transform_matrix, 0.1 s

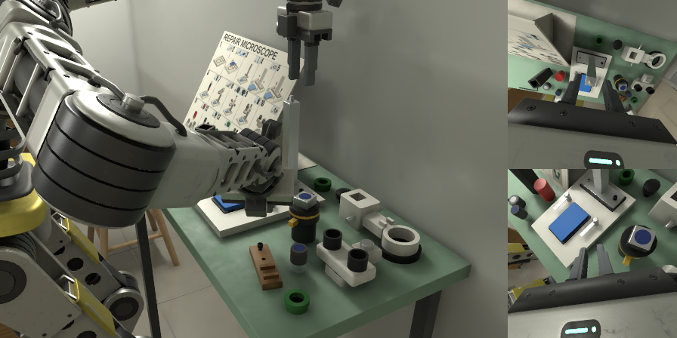R 365 -213 69, 32 58 -75, 87 -49 0, 18. L 505 -91 251, 0 0 -100, 8 -100 0, 40. Base. Camera 78 -847 484, 36 82 -44, 92 -40 -1
right matrix: 0.368 0.873 0.321 0.365 0.655 -0.488 0.577 -0.213 0.661 -0.002 -0.751 0.069; gripper: 0.018
left matrix: 0.996 0.084 -0.002 0.505 0.084 -0.996 -0.001 -0.091 -0.002 0.001 -1.000 0.251; gripper: 0.040
base: 0.000 0.000 0.000

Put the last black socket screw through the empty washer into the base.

right matrix: 0.301 0.912 0.279 0.352 0.662 -0.410 0.627 -0.238 0.686 -0.004 -0.727 0.063
left matrix: 0.996 0.084 -0.001 0.505 0.084 -0.996 -0.001 -0.091 -0.001 0.000 -1.000 0.251
